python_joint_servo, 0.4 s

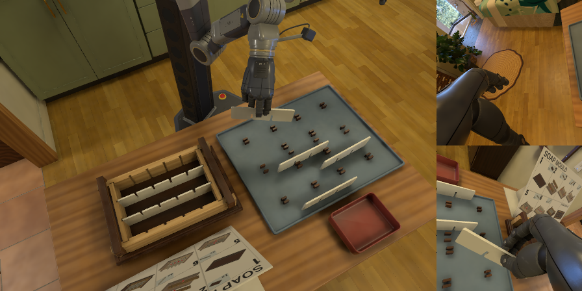R joints -17 16 22 117 -41 -102 39, 421 -331 166, 4 -7 -100, 43 -90 8, 0, tips 14 39 124, 23 53 125, 6 54 125, -11 42 56, -22 42 51. L joints -12 41 -4 110 -8 -115 10, 493 114 266, 0 0 -100, -100 0 0, 96, tips 15 12 123, 21 -106 124, 4 -106 125, -13 -107 122, -28 -104 102. Torso joints 671. Base. Camera 603 -761 759, -32 40 -86, 83 55 -5
right.servo_j([-0.293, 0.284, 0.379, 2.046, -0.723, -1.785, 0.676])
right.gripper.move(0.000)
right.move_thumb(0.014, 0.039, 0.124)
right.move_index(0.023, 0.053, 0.125)
right.move_middle(0.006, 0.054, 0.125)
right.move_ring(-0.011, 0.042, 0.056)
right.move_little(-0.022, 0.042, 0.051)
left.servo_j([-0.215, 0.714, -0.064, 1.927, -0.136, -2.011, 0.177])
left.gripper.move(0.096)
left.move_thumb(0.015, 0.012, 0.123)
left.move_index(0.021, -0.106, 0.124)
left.move_middle(0.004, -0.106, 0.125)
left.move_ring(-0.013, -0.107, 0.122)
left.move_little(-0.028, -0.104, 0.102)
torso.move(0.671)
base.move(0.000, 0.000, 0.000)

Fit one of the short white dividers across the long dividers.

right.servo_j([-0.120, 0.325, 0.492, 2.013, -0.765, -1.756, 0.650])
right.move_thumb(0.017, 0.058, 0.116)
right.move_index(0.021, 0.043, 0.121)
right.move_middle(0.005, 0.045, 0.121)
right.move_ring(-0.010, 0.042, 0.056)
right.move_little(-0.021, 0.041, 0.051)
